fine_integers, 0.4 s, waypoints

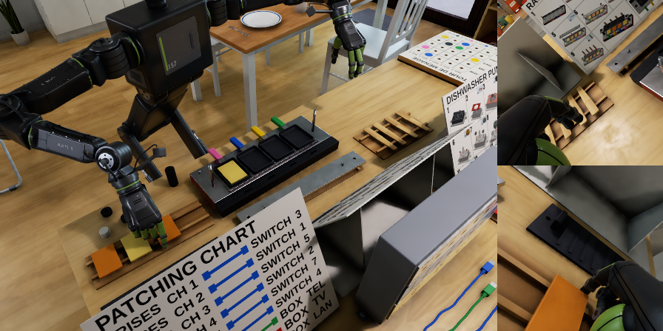R 449 -446 26, 0 0 -100, 96 -28 0, 49, tips 15 3 125, 15 91 126, 6 43 70, -10 40 62, -21 39 56. L 533 307 174, 0 0 -100, -92 40 0, 88, tips 15 5 124, 24 -98 125, 6 -99 125, -10 -40 66, -21 -39 59. Base. Camera 980 -653 767, -48 51 -71, 76 65 -5
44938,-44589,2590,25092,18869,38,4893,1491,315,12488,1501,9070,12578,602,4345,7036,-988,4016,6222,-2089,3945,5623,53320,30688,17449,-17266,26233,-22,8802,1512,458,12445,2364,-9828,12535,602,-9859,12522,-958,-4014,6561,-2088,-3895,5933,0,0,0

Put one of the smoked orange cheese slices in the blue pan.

44966,-44486,3018,25091,18871,34,3422,1518,1934,12477,1584,7482,12582,603,4347,6589,-982,4061,5806,-2088,3967,5390,53323,30677,17450,-17269,26240,-40,8808,1514,470,12442,2358,-9780,12570,601,-9840,12522,-960,-4013,6561,-2152,-3904,5890,2,-16,-1
